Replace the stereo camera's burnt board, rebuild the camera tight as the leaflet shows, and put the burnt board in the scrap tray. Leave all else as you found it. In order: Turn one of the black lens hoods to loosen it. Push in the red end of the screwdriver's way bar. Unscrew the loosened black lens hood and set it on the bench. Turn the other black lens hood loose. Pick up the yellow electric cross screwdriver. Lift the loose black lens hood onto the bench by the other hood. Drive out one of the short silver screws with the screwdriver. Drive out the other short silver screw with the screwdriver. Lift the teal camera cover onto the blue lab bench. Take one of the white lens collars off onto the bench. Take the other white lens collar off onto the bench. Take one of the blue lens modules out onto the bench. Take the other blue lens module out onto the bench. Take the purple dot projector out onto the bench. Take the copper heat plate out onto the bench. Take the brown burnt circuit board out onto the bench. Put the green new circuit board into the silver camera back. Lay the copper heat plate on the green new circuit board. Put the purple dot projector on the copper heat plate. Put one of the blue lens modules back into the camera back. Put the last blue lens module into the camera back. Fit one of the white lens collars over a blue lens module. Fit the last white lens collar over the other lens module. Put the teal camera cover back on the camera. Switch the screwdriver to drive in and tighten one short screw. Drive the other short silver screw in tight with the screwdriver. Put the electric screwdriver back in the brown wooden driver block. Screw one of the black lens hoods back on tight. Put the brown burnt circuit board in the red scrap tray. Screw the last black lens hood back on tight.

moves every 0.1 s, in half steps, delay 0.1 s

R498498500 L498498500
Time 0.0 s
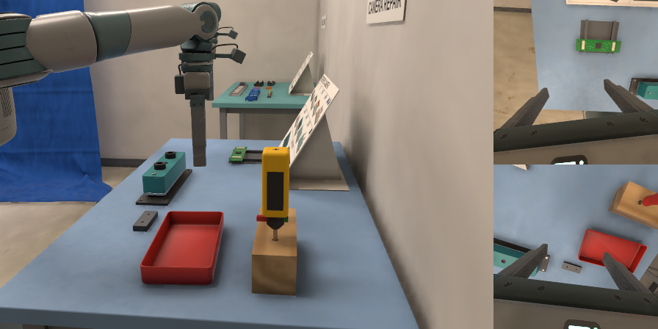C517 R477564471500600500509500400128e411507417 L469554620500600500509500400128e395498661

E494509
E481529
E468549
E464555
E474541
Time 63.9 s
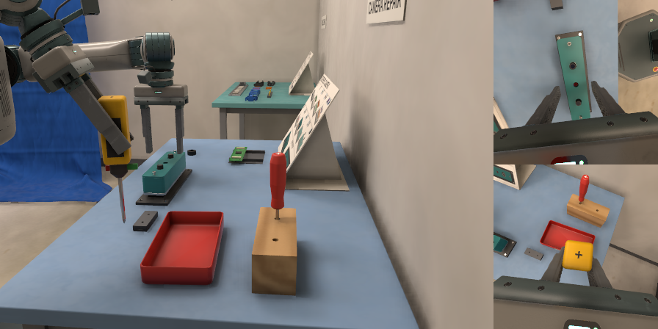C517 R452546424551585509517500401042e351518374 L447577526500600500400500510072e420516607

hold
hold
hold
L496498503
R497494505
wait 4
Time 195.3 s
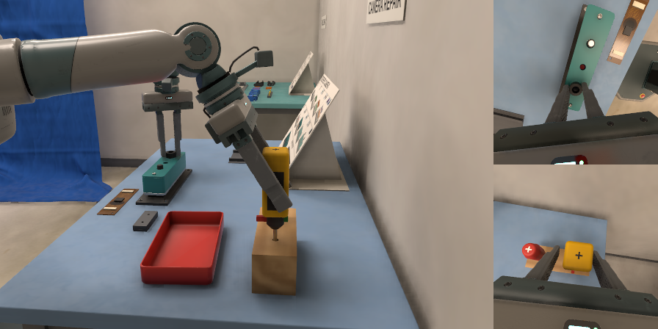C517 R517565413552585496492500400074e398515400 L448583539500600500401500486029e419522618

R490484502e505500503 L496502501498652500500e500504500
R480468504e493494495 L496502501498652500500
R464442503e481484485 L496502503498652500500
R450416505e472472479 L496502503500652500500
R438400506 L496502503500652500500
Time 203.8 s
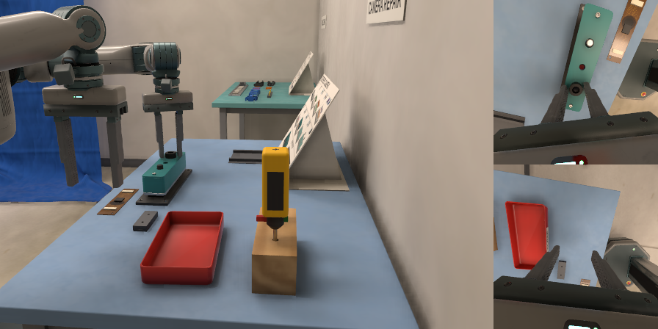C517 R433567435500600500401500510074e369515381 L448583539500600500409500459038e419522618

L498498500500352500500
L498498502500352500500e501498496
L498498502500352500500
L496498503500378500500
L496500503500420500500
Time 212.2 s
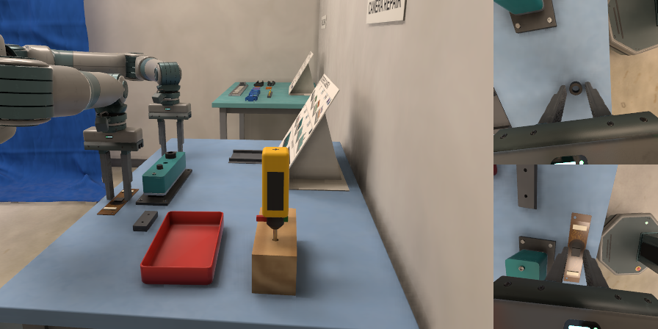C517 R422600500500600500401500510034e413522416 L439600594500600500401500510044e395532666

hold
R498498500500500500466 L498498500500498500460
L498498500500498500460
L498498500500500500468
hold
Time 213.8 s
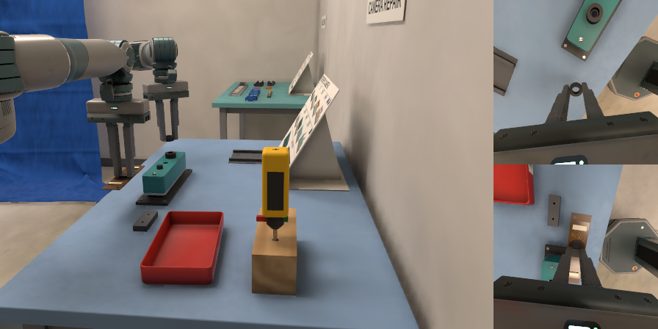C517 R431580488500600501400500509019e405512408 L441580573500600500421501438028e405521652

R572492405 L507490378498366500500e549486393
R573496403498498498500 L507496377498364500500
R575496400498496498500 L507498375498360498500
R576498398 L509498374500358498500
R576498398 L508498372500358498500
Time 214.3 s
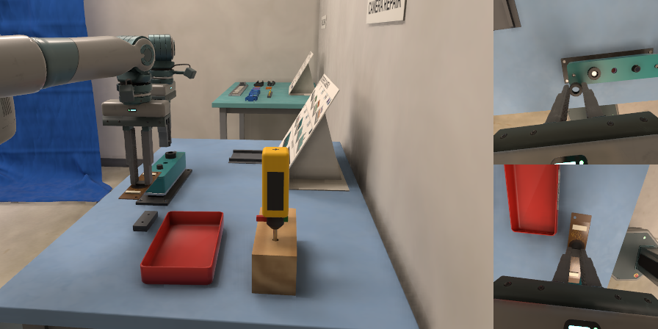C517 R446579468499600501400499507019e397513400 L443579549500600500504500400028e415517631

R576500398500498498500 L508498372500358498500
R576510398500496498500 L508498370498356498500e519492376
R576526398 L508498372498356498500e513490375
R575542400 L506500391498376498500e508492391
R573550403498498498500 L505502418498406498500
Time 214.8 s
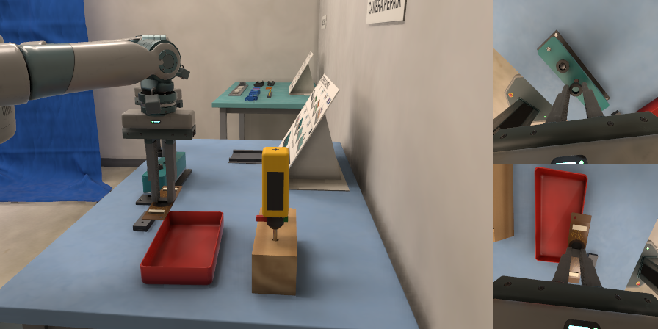C517 R462581448499600501400499505019e394516396 L445578522499600501586501448028e420515606

R560542419 L503502451500442498500
R546526442497498496500
R526512467
L496498499498496498500
L496498501
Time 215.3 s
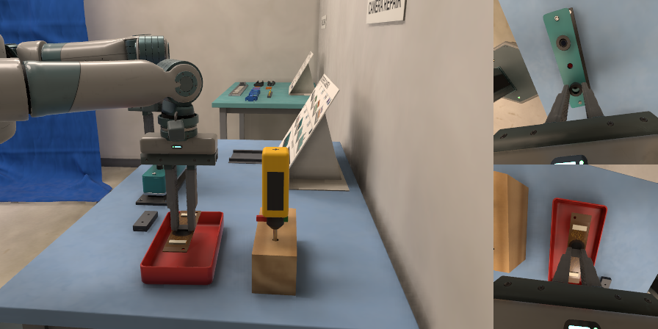C517 R472588434500600500400500504019e395519397 L446579514500600500598500480028e420515595

hold
L498498502500500500500
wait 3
R497496505
L497498505
hold
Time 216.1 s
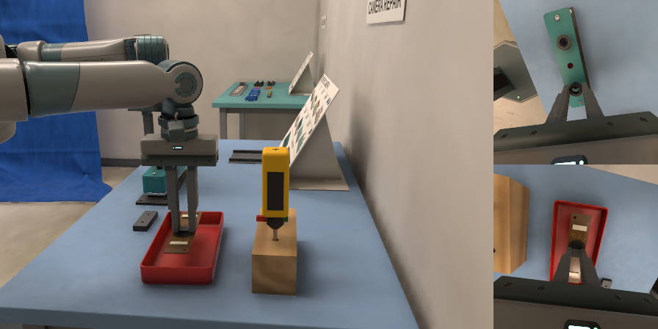C517 R473588433500600500400500504019e395519397 L446579514500600500598500480028e420515595

hold
R498496502
L498498500
hold
L498502500
L496510503
L496520503
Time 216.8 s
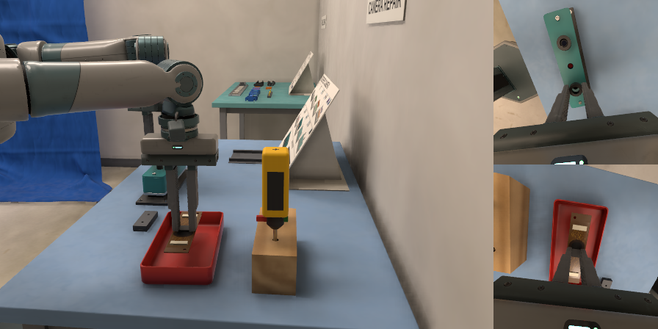C517 R473588434500600500400500504019e395519397 L446579514500600500598500480028e420515596

L496524503
L498522502
hold
hold
hold
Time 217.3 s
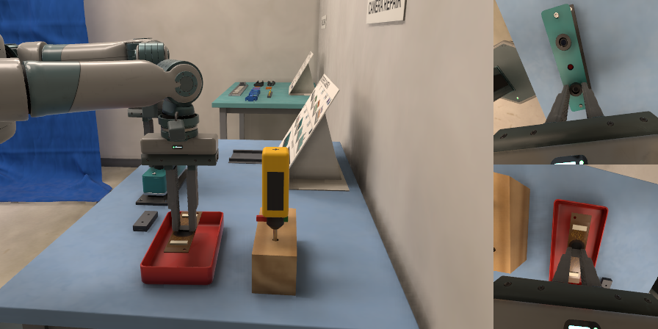C517 R472588434500600500400500504019e395519397 L445583514500600500598500480028e421517596

hold
L498504502500546500500
L498504502500592500500
L498504502500630500500e501506494
L498504502500644500500
L498504502500650500500
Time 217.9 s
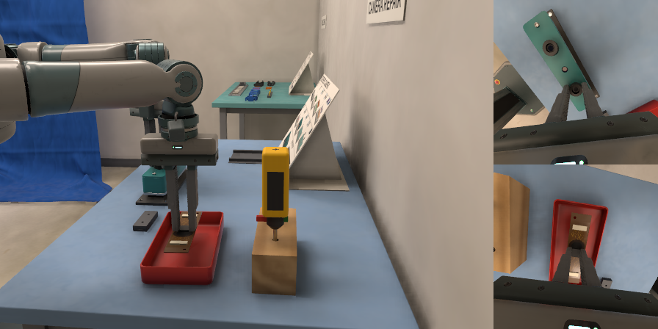C517 R472588434500600500400500504019e395519397 L445583514500600500584500446028e421518596

L498504502500652500500
L498502502500652500500e501506494
L498502502500650500500
L496502503500650500500
L496502503500652500500
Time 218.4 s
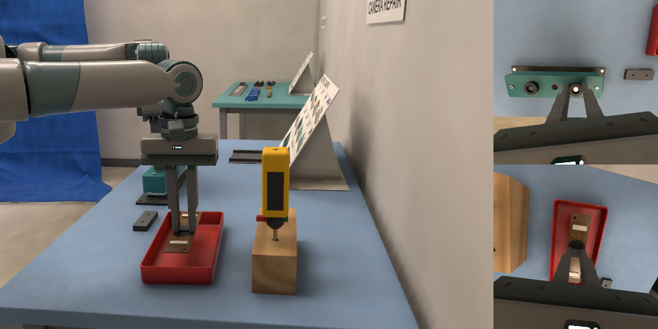C517 R472588434500600500400500504019e395519397 L446583514500600500496500400028e421519596

L496502503500652500500e500506498
Re503494504 L498502502502652500500
L498502502502652500500
L498502502502652498500
L499502504500652500500e500508500
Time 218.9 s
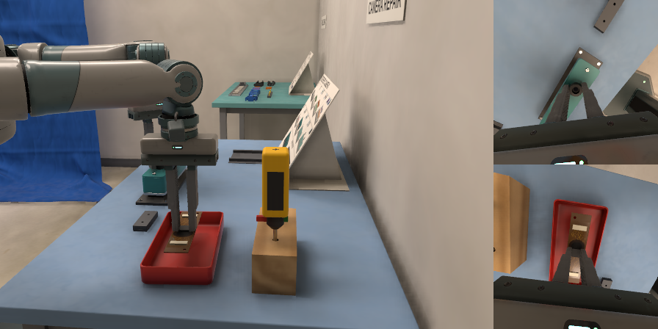C517 R473588434500600500400500504019e395518397 L445583514500600500412500453028e421519596

Re507504505 L499502504500650500500
L499502504500650500500
L499502504500650498500e501504494
Re505502503 L499502504500652498500
L499502504500652498500
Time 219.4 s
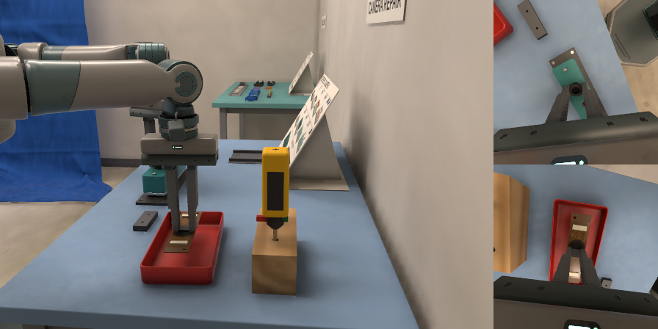C517 R472588434500600500400500504019e395519397 L445583514500600500414500552028e421520596

L498502502500652498500
L498502502500650500500
L498502502502650500500
L498502502500650500500
L498502502500652498500
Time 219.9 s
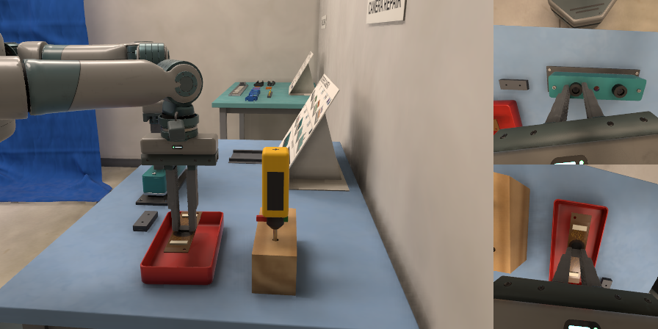C517 R473588434500600500400500504019e395518397 L445583514500600500502500600028e421520596

L498502502500644500500
L498502502500606500500
L498500502500560500510
hold
hold
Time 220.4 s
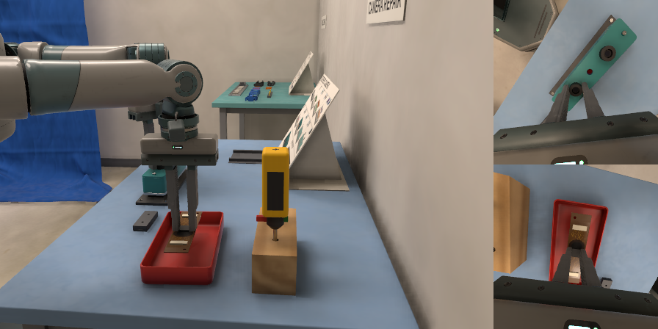C517 R473588434500600500400500504019e395518397 L445583514500600500576500565038e421521596

hold
L498496500500492500500e499496496
L498498500500454500500e499494496
L498498500500410500500
L496498501500374500500
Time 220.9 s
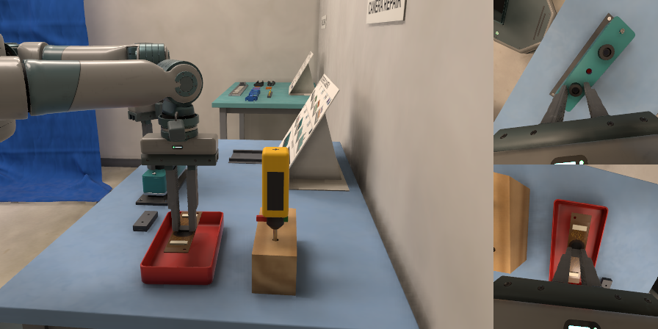C517 R472588434500600500400500504019e395518397 L446584514500600500574500567038e421521596

L498496502500358500500
L498498502500352498500e500496498
Re503496504 L498498502500350500500
L498498502500350500500
L498498502500350500500
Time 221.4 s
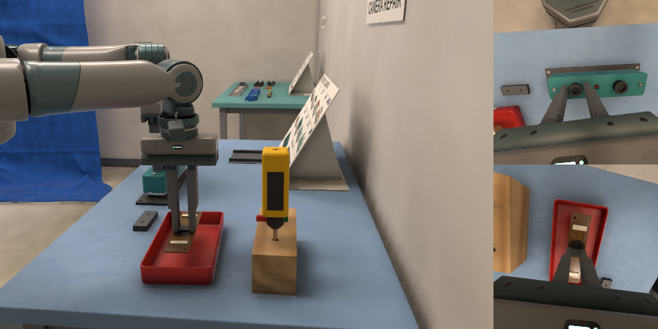C517 R473588434500600500400500504019e395519397 L446584514500600500490500600038e421520596

L496498503500350500500
L496498501500350500500
L496498501500350500500e500500498
L498498500500350500500
L498498502500350500500
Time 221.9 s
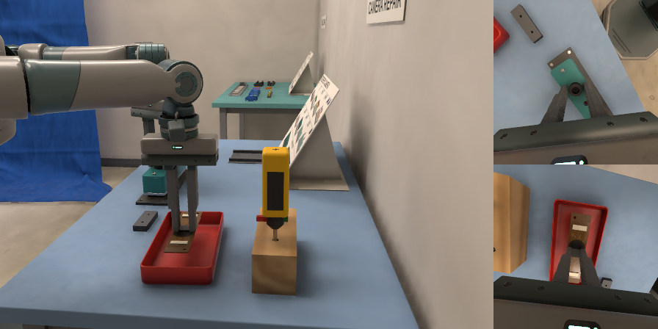C517 R473588434500600500400500504019e395518397 L445584514500600500409500542038e421521596

L498500502500350500500e500500498
L498498502500350500500
L498498502500350500500
L496498501500350500500e499496496
L496498501500358500500
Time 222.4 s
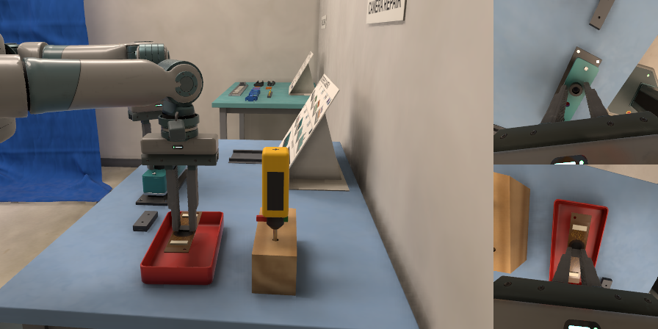C517 R473588434500600500400500504019e395518397 L446584514500600500418500443038e421520596

L498496500500396500500
hold
L498496500
hold
hold
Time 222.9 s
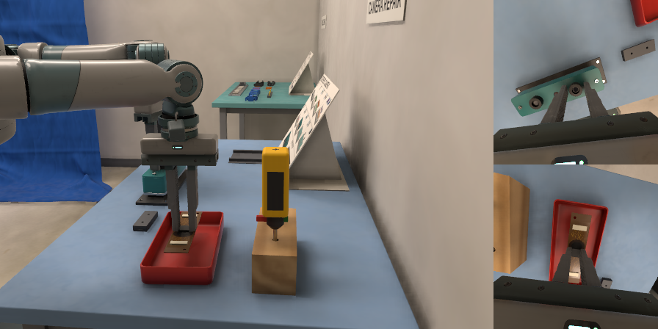C517 R473588434500600500400500504019e395518397 L446583514500600500470500404038e421519596

L498498500500500500462
hold
hold
hold
L496498503500506500500
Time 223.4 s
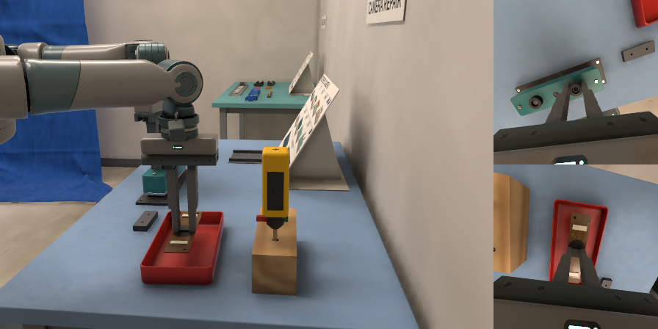C517 R473588434500600500400500504019e395518397 L446583514500600500471500404028e421519595

L496498503500546500500
L496498503500590500500
L498498500498626500500e500506500
L498498500498642500500
L498498500500648500500
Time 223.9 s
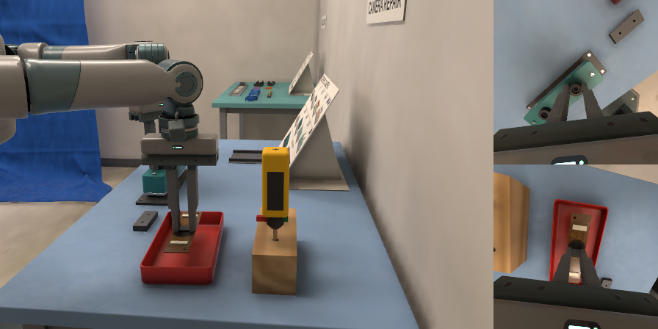C517 R473588434500600500400500504019e395518397 L445583514500600500430500429028e421520595

L498498500500650498500e500502498
L498498500500650498500
L498498502500650500500
L498498502500650500500
L498498502500650500500e500504498
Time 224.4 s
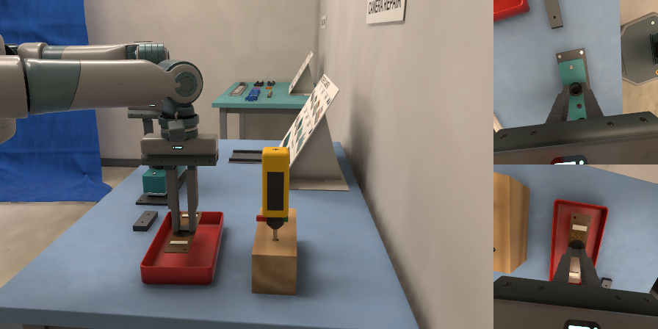C517 R473588434500600500400500504019e395518397 L445583514500600500403500524028e421520595

L498498502500650500500
L498498502500650500500
L498498502500650500500e500504498
L498498502500650498500
L498498502498650498500
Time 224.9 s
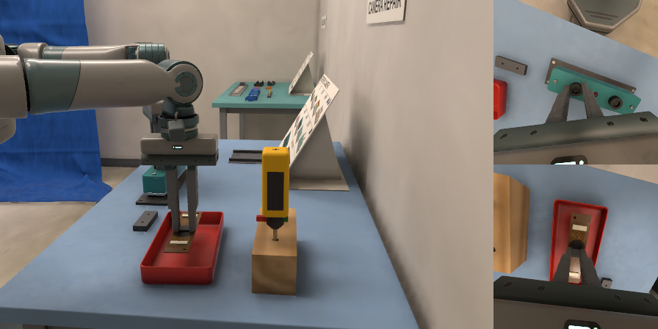C517 R473588434500600500400500504019e395518397 L445583514500600500472500596028e421521595

L498498500500650500500e499502496
L498498500500650500500
L498498500500642500500
L496496501500604500500
hold
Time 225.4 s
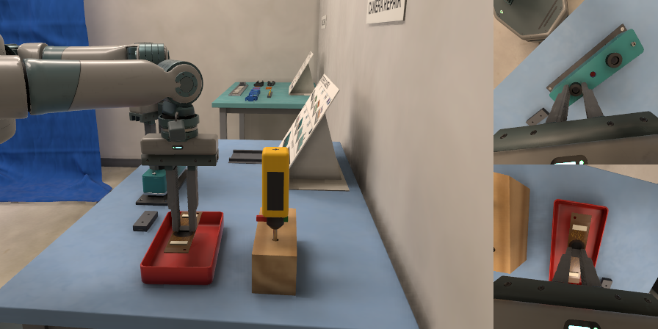C517 R473588434500600500400500504019e395518397 L446584514500600500567500575028e421521595

L496496503500524500500
hold
hold
hold
hold
L498498500500500500510
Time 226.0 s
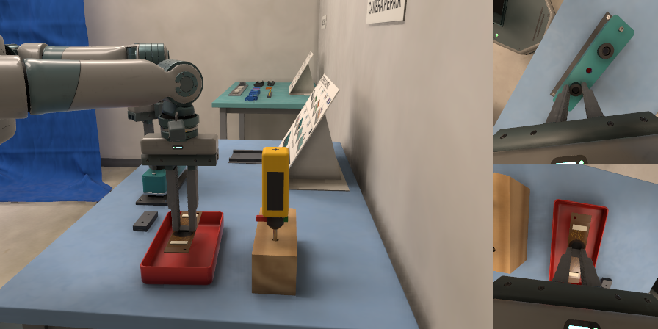C517 R473588434500600500400500504019e395518397 L445583514500600500578500562028e421521595

hold
hold
L498498502
L498498502500476500500
L498498502500432500500e498496502
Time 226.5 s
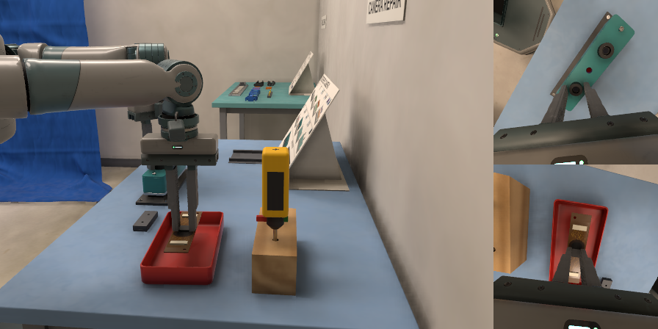C517 R473588434500600500400500504019e395518397 L445583514500600500578500562038e421521595

L498498502500390500500
L498496502500366498500
L498496502500358498500
L498498500500354498500e500500498
L496498501500354500500
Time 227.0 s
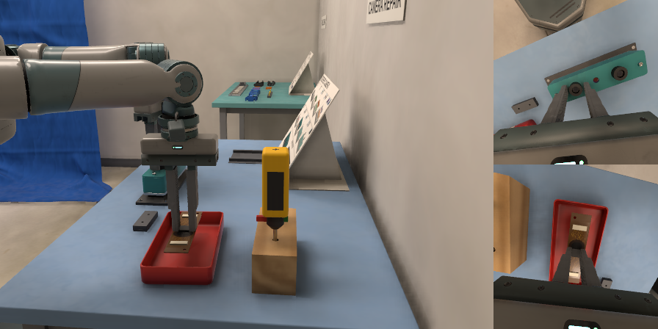C517 R473588434500600500400500504019e395518397 L446583514500600500522500597038e421521595

L496498501500354500500
L496498503500354500500e500500498
L498498502500354500500
L498498502500352500500e499494496
L498498500500352500500
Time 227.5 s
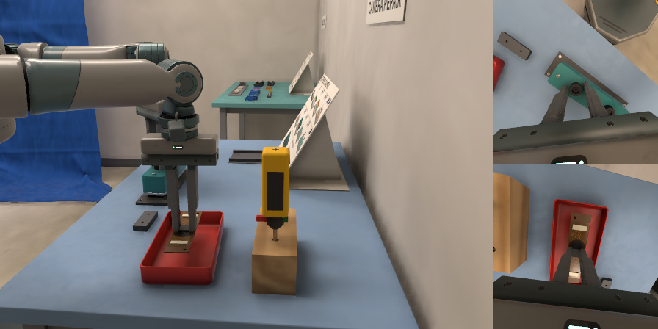C517 R473588434500600500400500504019e395518397 L445583514500600500429500571038e421520595

L498498500500352500500
L498496500500354500500
L496498503500354500500e500496498
L496498503500354500500
L496498503500354500500
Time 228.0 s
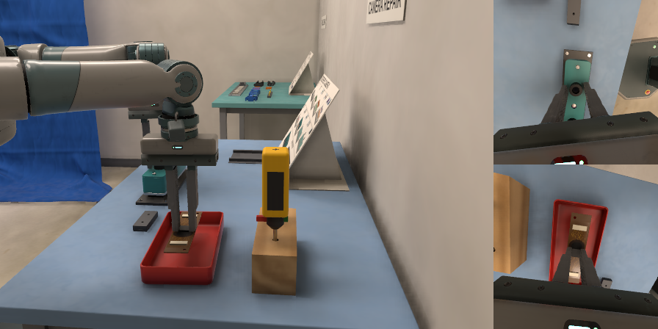C517 R473588434500600500400500504019e395519397 L446583514500600500403500476038e421520595

L498498502500354500500
L498498502500352500500
L498498502500352500500e500496498
L498498500500378500500
L498500500500422498500
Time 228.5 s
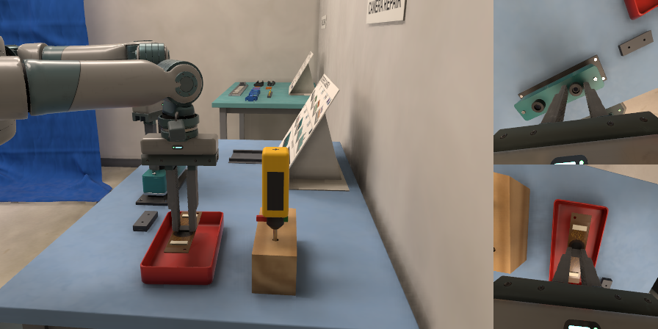C517 R473588434500600500400500504019e395518397 L446583514500600500469500405038e421519595

L498500500500462498500
L498500502
hold
hold
L498498502498500500462
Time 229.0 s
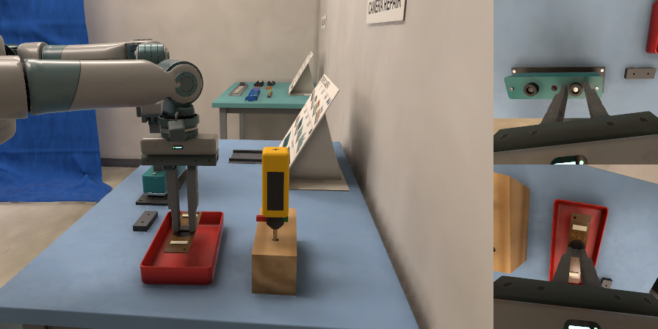C517 R473588434500600500400500504019e395518397 L446584514500600500504500400038e421518595

hold
hold
hold
L496498501500524500500
L496498501500564500500
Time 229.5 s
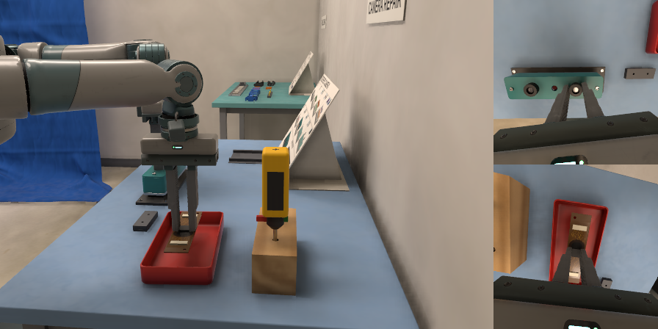C517 R473588434500600500400500504019e395518397 L446584514500600500504500400029e421519596

L498498500500600500500
L498498500500624500500
L498498500500632500500e500504492
L498498502500634500500
L498498502500636498500
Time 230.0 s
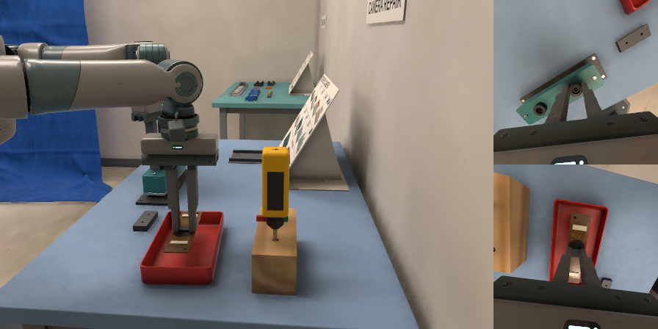C517 R473588434500600500400500504019e395518397 L446584514500600500444500417029e421520596

L498498502500636498500
L498498502500636498500e501502494
L498498502500636500500
L498498502500636500500
L498498502500636498500
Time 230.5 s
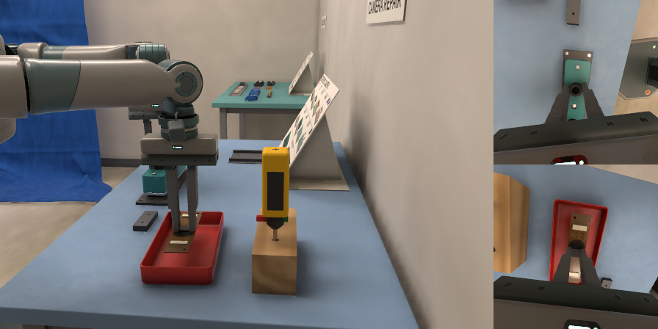C517 R473588434500600500400500504019e395518397 L446584514500600500400500496029e421520596

L498496502500636498500e500498498
L498496502500636498500
L498496502500636498500
L498498502500636500500
L498498502500636500500
